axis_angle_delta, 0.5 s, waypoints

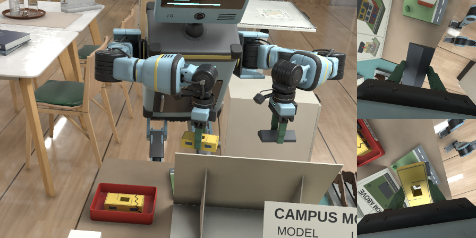R 538 -26 903, 0 0 -100, -94 34 0, 55. L 541 222 921, 0 0 -100, -100 1 0, 55. Base. Camera 1783 -279 1568, -90 13 -43, 12 99 5

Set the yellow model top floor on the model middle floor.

right position: 0.7 1.4 -1.7; rotation: 0.02 0.00 1.00 17.5; gripper: 4.4
left position: 0.0 0.0 0.0; rotation: -0.57 -0.68 -0.46 0.1; gripper: 4.4
base: 0.0 0.0 0.0
